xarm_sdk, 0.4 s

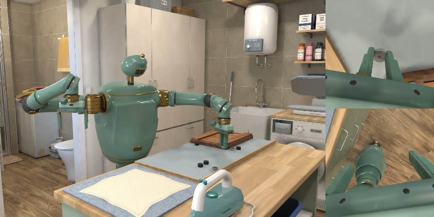R 268 -421 212, 0 0 -100, -50 -87 0, 110. L 571 296 67, 1 0 -100, -98 20 -1, 23. Base. Camera 1646 -877 497, -81 58 -14, 58 81 0
right.set_servo_cartesian([268.3, -420.5, 211.6, 179.9, 0.1, -30.0])
right.set_gripper_position(850)
left.set_servo_cartesian([570.5, 296.1, 67.3, -179.6, -0.1, -101.6])
left.set_gripper_position(176)
base.move(0.0, 0.0, 0.0)

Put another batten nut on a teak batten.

right.set_servo_cartesian([267.4, -420.2, 212.1, 179.9, 0.0, -30.0])
left.set_servo_cartesian([510.0, 359.0, 97.1, -179.8, -0.1, -61.0])
left.set_gripper_position(0)
